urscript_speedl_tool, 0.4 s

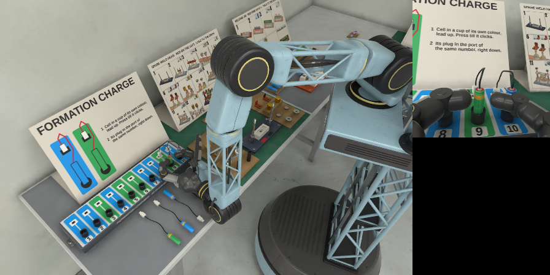R -121 841 749, -66 0 75, 75 0 66, 23, tips 0 -24 158, 30 123 159, 0 22 160, -30 122 159. Base. Camera 915, 0 70 71, 100 -1 0

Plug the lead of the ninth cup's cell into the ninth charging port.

speedl(in_tool([0.010, 0.002, -0.016, 0.00, 0.00, 0.00]), a=5)
rq_move(218)
set_thumb([0.000, 0.000, 0.000])
set_index([0.000, 0.002, -0.003])
set_middle([0.000, 0.000, 0.000])
set_ring([0.000, 0.000, 0.000])
set_base([0.000, 0.000, 0.000])
